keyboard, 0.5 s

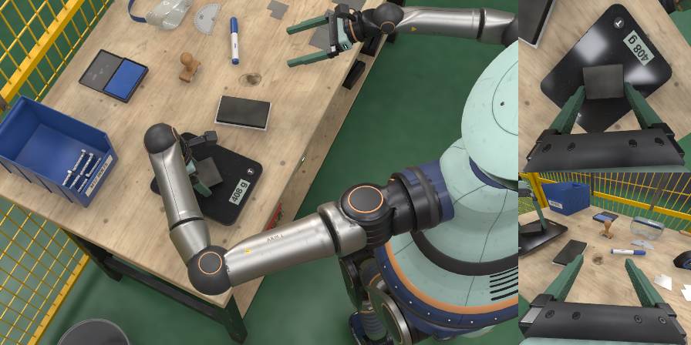R 6 1280 900, -91 41 0, 0 0 100, 80. L -212 1357 606, 19 98 9, 43 0 -90, 73. Camera 1391, -5 91 41, 100 6 0

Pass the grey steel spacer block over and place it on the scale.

L> d1 r16 z7
